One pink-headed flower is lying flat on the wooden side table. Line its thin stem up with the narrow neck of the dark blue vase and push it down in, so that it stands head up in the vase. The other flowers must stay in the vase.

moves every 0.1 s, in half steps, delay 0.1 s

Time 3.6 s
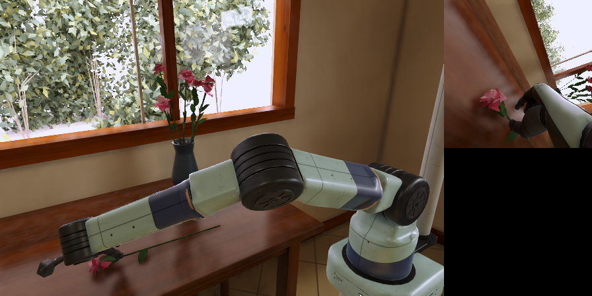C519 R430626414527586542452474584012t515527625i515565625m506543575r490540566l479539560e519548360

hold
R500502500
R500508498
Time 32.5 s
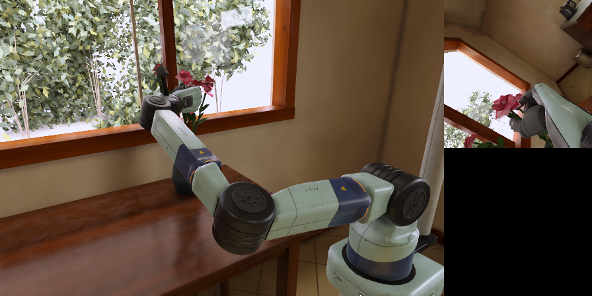C519 R472530494473489596596501527009t515530625i515564625m506543574r490539565l479538558e510573366

R512514455r500501501
R519516436l500501501
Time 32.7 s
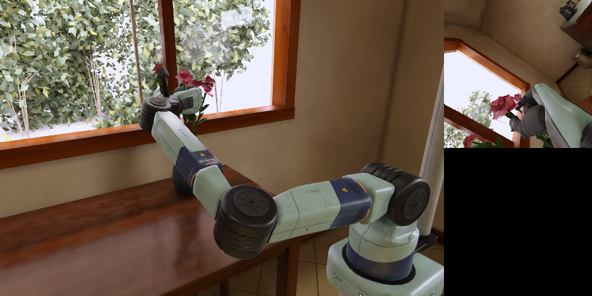C519 R472531492473489596596501527009t515529625i515564625m506543574r490540565l479538559e511574365

R527516419e534528432
R532512412e538538430
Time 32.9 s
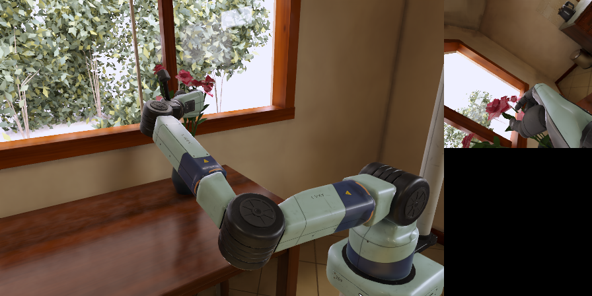C519 R474533485473489596596501527009t515529625i515564625m506543574r490540566l479539559e513576360

R531508419e537534438
R527504437e531522452
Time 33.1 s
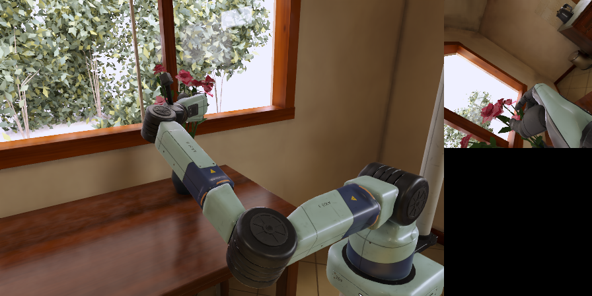C519 R477534477473489596596501527009t515529625i515564625m506543574r490541566l478539559e517579353

R517502464e518508472
R506500485e508504489
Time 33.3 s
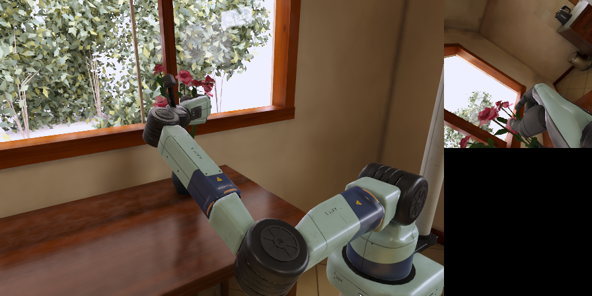C519 R480534472473489596596501527009t515529625i515564625m506543574r490541566l478539560e520581348

hold
hold
